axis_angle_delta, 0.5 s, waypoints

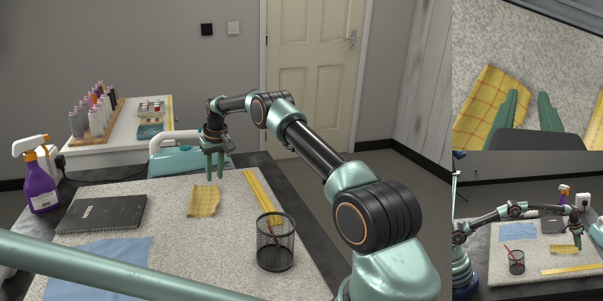R 617 138 825, 20 4 -98, 25 -97 1, 24. Camera -256 231 1293, 90 -14 -40, -17 -99 -4

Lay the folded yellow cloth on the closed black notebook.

position: -5.1 6.3 0.4; rotation: 0.47 -0.88 -0.04 10.8
